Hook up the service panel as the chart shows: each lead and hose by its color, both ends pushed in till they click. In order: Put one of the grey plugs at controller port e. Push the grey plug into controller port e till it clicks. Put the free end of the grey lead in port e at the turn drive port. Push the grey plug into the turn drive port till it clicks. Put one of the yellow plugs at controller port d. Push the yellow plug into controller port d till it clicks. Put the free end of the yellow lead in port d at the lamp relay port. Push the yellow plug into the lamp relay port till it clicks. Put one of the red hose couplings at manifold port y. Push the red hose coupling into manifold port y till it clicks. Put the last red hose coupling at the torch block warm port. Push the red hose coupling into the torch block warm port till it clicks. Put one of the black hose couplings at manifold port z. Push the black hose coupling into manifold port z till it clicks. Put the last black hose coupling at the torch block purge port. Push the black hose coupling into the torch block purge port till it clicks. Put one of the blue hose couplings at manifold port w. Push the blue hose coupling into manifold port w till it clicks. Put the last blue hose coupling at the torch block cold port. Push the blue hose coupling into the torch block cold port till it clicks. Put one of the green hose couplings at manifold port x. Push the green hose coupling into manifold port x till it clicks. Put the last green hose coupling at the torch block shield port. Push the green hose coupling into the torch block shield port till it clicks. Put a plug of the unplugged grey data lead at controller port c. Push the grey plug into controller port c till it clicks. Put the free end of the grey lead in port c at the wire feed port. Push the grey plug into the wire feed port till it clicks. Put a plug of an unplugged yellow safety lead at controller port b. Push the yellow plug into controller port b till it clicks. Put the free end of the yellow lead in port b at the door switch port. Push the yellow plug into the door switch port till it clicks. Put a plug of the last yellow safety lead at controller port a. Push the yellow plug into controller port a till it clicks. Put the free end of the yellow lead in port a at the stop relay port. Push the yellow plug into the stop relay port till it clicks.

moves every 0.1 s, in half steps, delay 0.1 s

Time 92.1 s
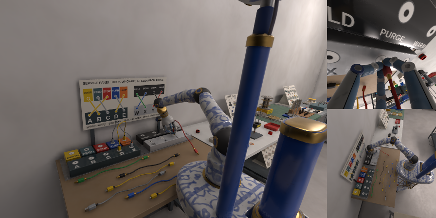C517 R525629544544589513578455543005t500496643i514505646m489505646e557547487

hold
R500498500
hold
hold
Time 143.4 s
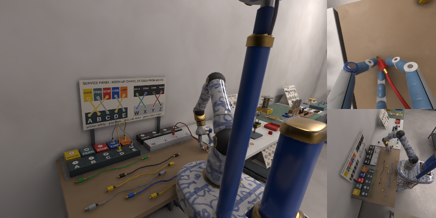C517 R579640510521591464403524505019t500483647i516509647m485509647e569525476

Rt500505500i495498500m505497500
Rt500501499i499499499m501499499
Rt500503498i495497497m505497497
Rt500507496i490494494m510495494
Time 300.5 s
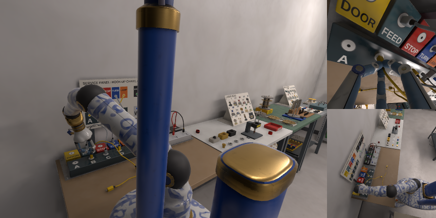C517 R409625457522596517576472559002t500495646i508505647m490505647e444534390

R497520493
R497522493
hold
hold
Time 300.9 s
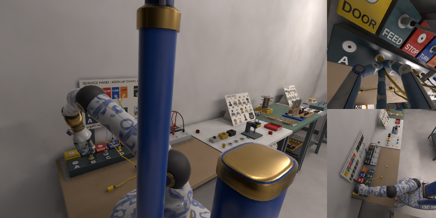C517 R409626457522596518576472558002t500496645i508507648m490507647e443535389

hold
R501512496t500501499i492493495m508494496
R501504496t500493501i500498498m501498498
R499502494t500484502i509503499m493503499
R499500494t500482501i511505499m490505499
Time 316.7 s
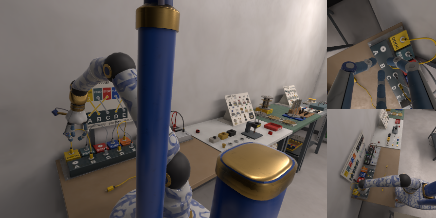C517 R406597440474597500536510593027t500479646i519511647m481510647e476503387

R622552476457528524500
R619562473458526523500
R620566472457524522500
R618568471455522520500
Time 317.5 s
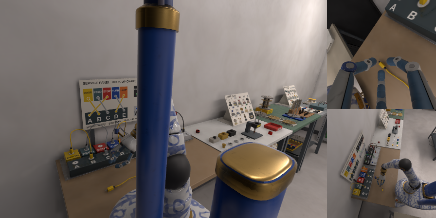C517 R455623426438569463550571549027t500479646i519511647m481510647e495511412

R537550481476508508500
R513532487486504503500
R504516493
R501504498498500499500
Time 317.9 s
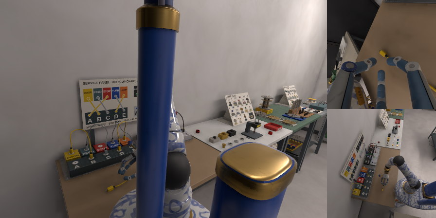C517 R462632422433559456548580534027t500479646i519511647m481510647e497519422

hold
hold
R492506497
R484512492
R474520485500498500500
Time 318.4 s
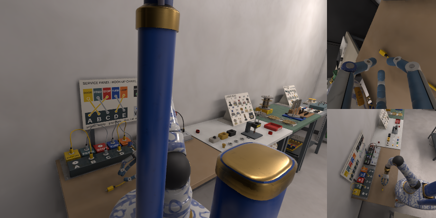C517 R461633422433559455548580534027t500479646i519511647m481510647e496520422

R466526479
R466528479501498498500
R469526482
R475524483
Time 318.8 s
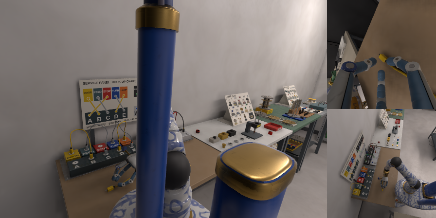C517 R454638418434560454548580535027t500479646i519511647m481510647e492523424

R482518488
R488514492
R493508496e489506502
hold
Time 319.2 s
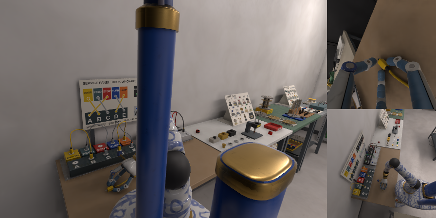C517 R450642416434560454548580535027t500479646i519510646m481510647e490526426

hold
Rm500501500
Rm500502500
Rt500503500i498500500m503500500
R500502500t500505500i496499500m504499500
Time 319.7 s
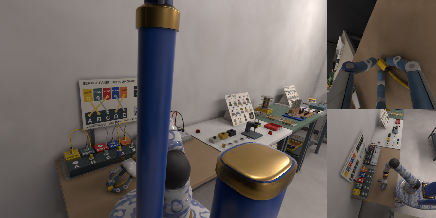C517 R450642416434560455548580535025t500479646i519510646m482510646e490526426

R500504500
Rt500505500i496499500m504498500
R498504499t500505500i496499500m504499500
Rt500505500i496499500m504499500
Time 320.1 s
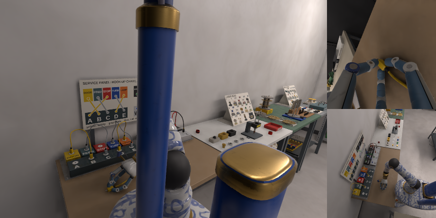C517 R450643416434560455548580535015t500486647i515507646m486507646e489526426

Rt500505500i500502500m500502500
R500502500t500505500
Rt500503500
R500502500t500503498i494498498m507498498
Rt500507495i488495495m512495495
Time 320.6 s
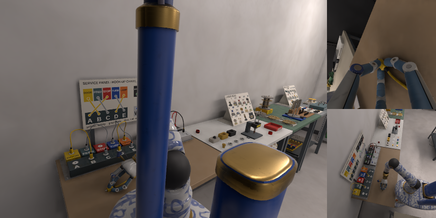C517 R450643415434560454548580535009t500491646i514505646m487505646e489526426

Rt500510493i484493492m516493492
Rt500510494
R500498500i486495493
R502490501
R502480501503498499500t500508496
R503462502507498497500i485494493
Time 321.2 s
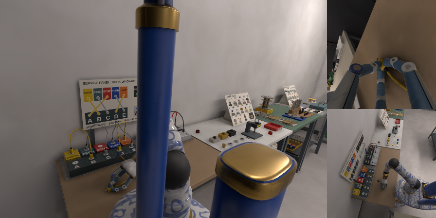C517 R450642416434560455548580536008t500492645i513506646m487505646e490525425

R498446503511498495500
R478442497519496493500
R451442491528494490500
R418444482540492483500
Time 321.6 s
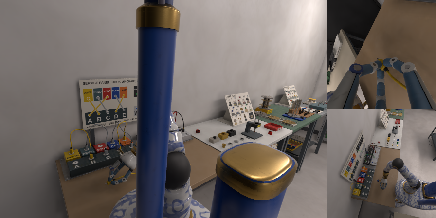C517 R447631416438568461551573546008t500492645i513505646m487505646e489510410

R396450476550488478500
R387458482555486475500
R390464496555486472500i485495492m516495492
R398474523556484470500
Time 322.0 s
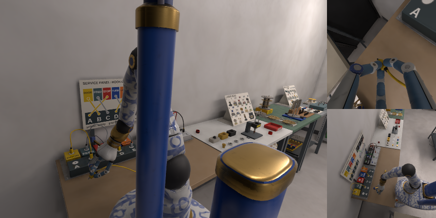C517 R426622413455588484555541572008t500493645i513506646m487505646e483500385

R410484548557484468500
R418494568558482467500t500506497m516495491
R426500578558482464500m517495491
R430504583555482460500
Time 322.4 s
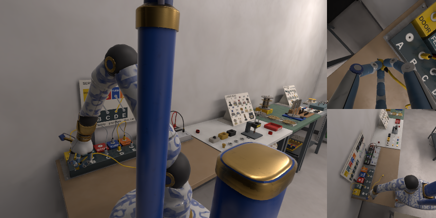C517 R407619425477596518549495587007t500493645i513506646m487505646e464507371

R436506582554482459500
R447514568547486462500i485494491
R462522549537490470500
R479524532524492478500
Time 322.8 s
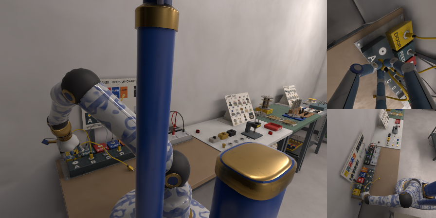C517 R395621441500588548531455583007t500493645i513506646m487505646e443526361

R494522516513496487500
R501514506t500505497
Rm517496491
R503502502503500499500
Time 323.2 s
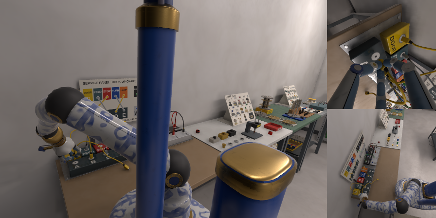C517 R393624444505583555525446580007t500493645i513506646m487505646e440531359

Rt500505498
hold
Rm518496491
Ri484495492
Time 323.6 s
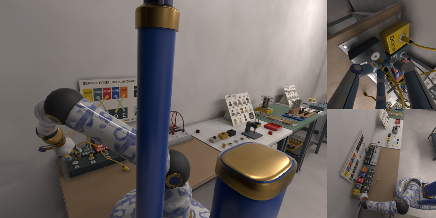C517 R393624444505583556525445579008t500493645i513506646m487506646e440531359

hold
Rm517496491
hold
hold
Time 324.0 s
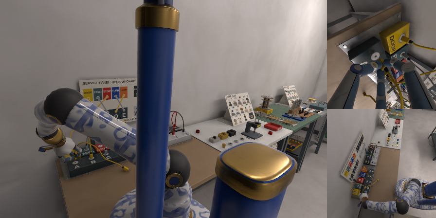C517 R393624444505583556525445579008t500493645i513506646m487506646e440531359

R500504500499500497500m518496491
R499512502498500492500
R499516502498500492500
R502516501
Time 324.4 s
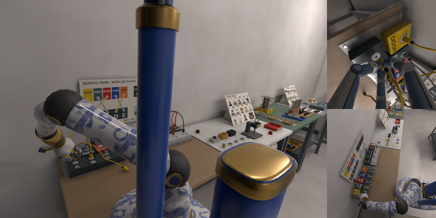C517 R393626444508583555523444580008t500493645i513506646m487506646e438534360

R503514499
R500514500
R500512500t500504498
hold
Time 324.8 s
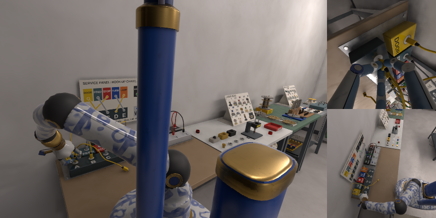C517 R393629444509583555523444580007t500494645i513507646m488507646e437535360

hold
hold
Rt500503499
Rm518496490
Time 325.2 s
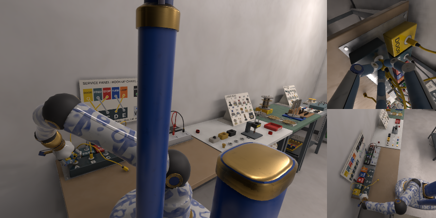C517 R393629444509583556523444580007t500494645i513507646m488507646e437535360

hold
hold
hold
hold
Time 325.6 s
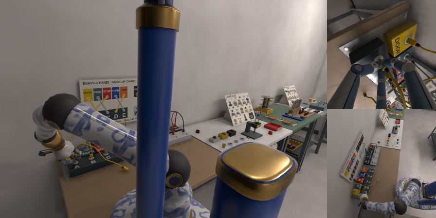C517 R393629444509583556523444580007t500494645i513507646m488507646e437535360

hold
R501502503t500502499i487495493m514495493
R501498503498500499500t500501500i495498498m506498498
R502494504490502501500t500499500i500501500m500501500
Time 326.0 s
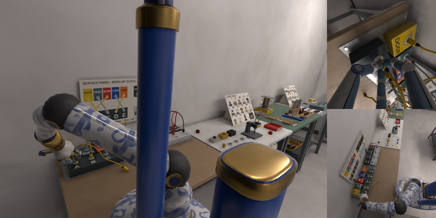C517 R393628444509583555523444580008t500493645i513507646m487507646e437535360

R501490506480502501500i501501500m499501500
R502486508473502501500t500498500i501501500
R502486508470502502500t500498499i501501499m499501499
R503484509469504503500t500494500i504503500m497503499
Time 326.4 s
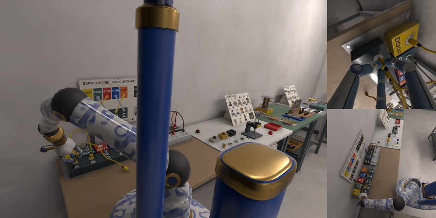C517 R394627445509590542524457587012t500492645i515508646m485507647e441531372

R503486509472504503500t500491501m496503500
R501490506482502502500i502501501m497502501
Rt500495501i499500500m500500501
R500500500
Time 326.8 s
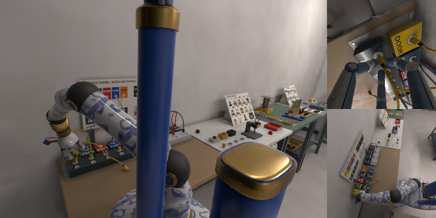C517 R394625446508596527527472592023t500483646i518510647m482510647e443530379

hold
hold
hold
Rt500504500i496498500m505497499
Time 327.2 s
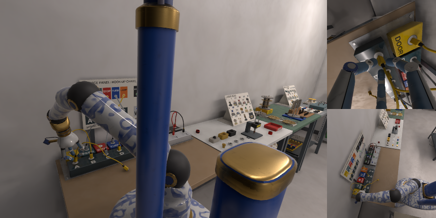C517 R394625446508596526527472592023t500481646i517510646m483510647e443530380

hold
Rt500504500i496498500m505498500
Rt500504500i496498500m504498500
Rt500504500i496498500m504498500
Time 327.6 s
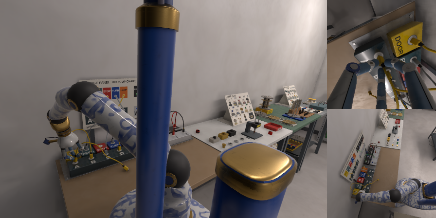C517 R394625446508596526527472592012t500486646i513508646m488507647e443530380

Rt500504500i496497500m504497500
Rt500504500i500499500m500499500
Rt500504500m500500499
R500500500t500502499i495497498m505498498
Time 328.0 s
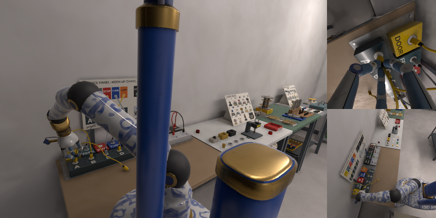C517 R394625446508596526527472592007t500491647i512507647m489506647e443530380

Rt500507496i487493493m513493493
Rt500509494i483491490m517491490
Rt500505497i489494494m511494494
R500506500t500501500i492497497m508497497
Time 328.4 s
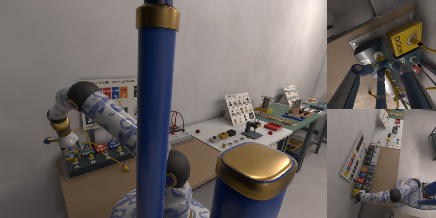C517 R394624446508596527527472592001t500495644i510504646m491504646e443529379

R499512497
R499520497m508497496
R499526494i492496496
R499528494
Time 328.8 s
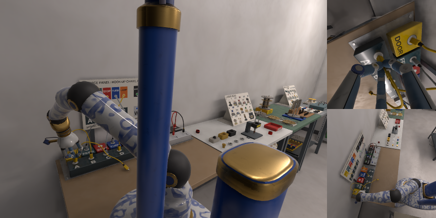C517 R394625446508596527527472592001t500496644i510506647m490505647e443530379

R497528493
R498528492
R498528492
R498528492
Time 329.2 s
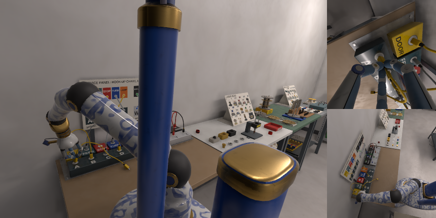C517 R394625445508596528527471592005t500496644i511509647m490509647e442530378

hold
hold
hold
hold
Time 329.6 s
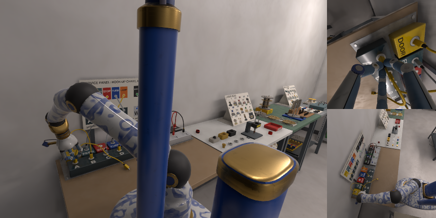C517 R394626444508596528527471592004t500496644i513506648m491508646e442530378

hold
R497502501500500500500
hold
hold
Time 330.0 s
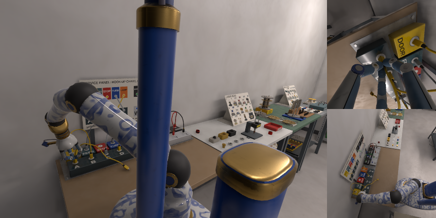C517 R394626444509595529527470592003t500495644i512504647m491506646e442530378

hold
hold
hold
hold
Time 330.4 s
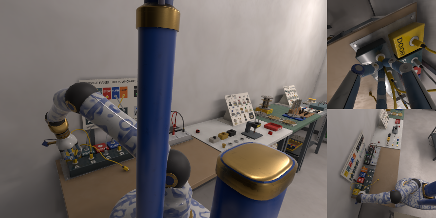C517 R394626444508596528527470592003t500495644i512504647m491506646e442530378

hold
hold
hold
hold
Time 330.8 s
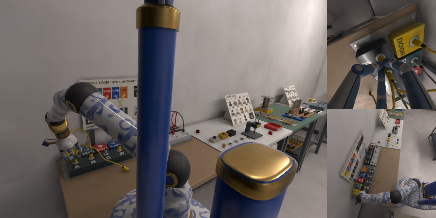C517 R394626444508596528527470592003t500495644i512504647m491506646e442530378

R500502500
R500500500t500496501i494500497m504498498
Rt500487502i502504499m495503500
Rt500483502i508507499m490506500
R500496500t500486501i509508500m489506500
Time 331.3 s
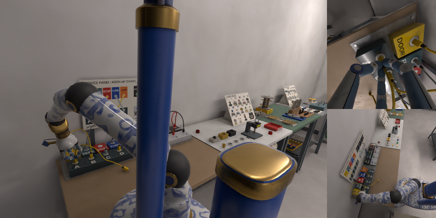C517 R393626444508596528527471592010t500487646i512506646m489507646e442530378

R500492500i507505501
R497484493498498499500
R498472484499494497500
R507454476499488494500
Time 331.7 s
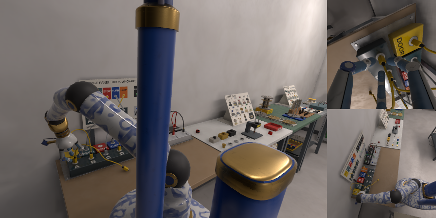C517 R393623443508596527525471592031t500477646i520512647m480512646e443528377

R520440470497480491500
R552442472494472487500
R582452478491464484500
R597466485489458481500
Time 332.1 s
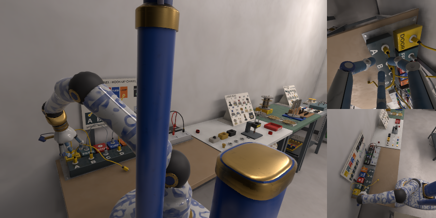C517 R401612437511596527507473596031t500476646i520512647m479512646e453516373

R595478494488452478500
R580494503487448477500
R565504510485444476500
R553512514484442477500
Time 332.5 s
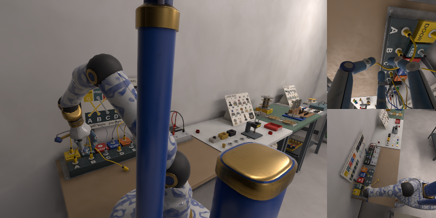C517 R420608436516596523467483593031t500476646i520512647m479512646e463508376

R548514515484442477500
R547514517481442478500
R547514517481442478500
R548514515480442479500
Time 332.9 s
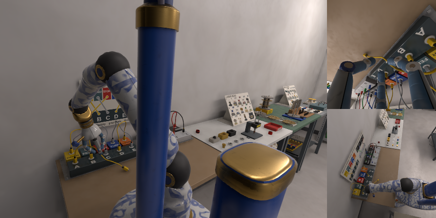C517 R431611440522596519429503570031t500476646i520512647m479512646e466507381

R546514514480442479500
R547514517479444481500
R547514517478444483500
R545516516478444483500
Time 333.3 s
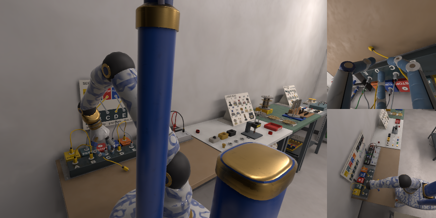C517 R441614443529595515408523532031t500476646i520512647m479512646e469507387

R542518513478446483500
R537528513480454487500
R531536511483462489500
R520534506488476492500
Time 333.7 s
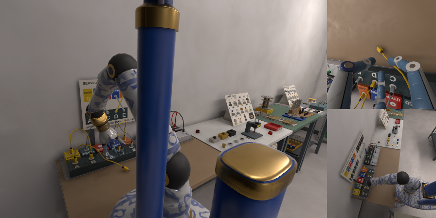C517 R450620446534593512407535491031t500476646i520512647m479512646e470510393

R511526502495488497500
R503514499
R501504498
R500500500500500500500
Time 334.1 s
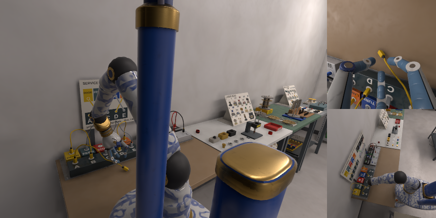C517 R452625446536593512409537482031t500476646i520512647m479512646e469511394

hold
R502500501
R505508503497500498500
R512518508493498496500
R517534514490496493500
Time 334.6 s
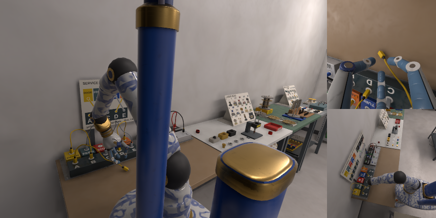C517 R453626447537592509410538480031t500476646i520512647m479512646e468513396

R521544519489496491500
R519546515491496492500
R515544510493496496500e481532521
R509536504497498498500
